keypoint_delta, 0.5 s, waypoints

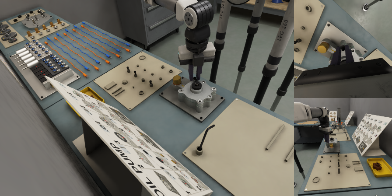R 118 460 544, 0 100 0, 100 0 3, 15. Base. Camera 527, -9 71 70, 99 13 0

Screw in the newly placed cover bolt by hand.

R500500500509500500493500500
